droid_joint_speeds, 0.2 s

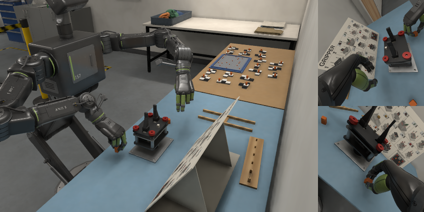R joints 77 59 -98 135 36 -70 77, 394 -167 46, 0 0 -100, 98 19 0, 10, tips 15 33 125, 24 58 126, 7 59 126, -9 40 59, -21 40 53. L joints 95 33 -93 83 102 -53 -14, 563 69 160, 1 0 -100, -49 87 0, 30, tips 15 -24 124, 23 -69 125, 7 -69 125, -10 -40 66, -22 -39 60. Torso joints 376. Base. Camera 930 -748 673, -43 75 -50, 87 49 -2

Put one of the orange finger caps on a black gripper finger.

[0.60, 0.25, 0.07, -0.04, 0.99, 0.57, -1.21, 1.00, 0.000, 0.000, 0.000, 0.000, 0.000, 0.000, 0.000, 0.000, 0.000, 0.000, 0.000, 0.000, 0.000, 0.000, 0.000, 0.01, 0.00, 0.01, 0.00, 0.01, -0.01, 0.00, 0.69, 0.000, 0.000, 0.000, 0.000, 0.000, 0.000, 0.000, 0.000, 0.000, 0.000, 0.000, 0.000, 0.000, 0.000, 0.000, -0.008, 0.000, 0.000, 0.00]
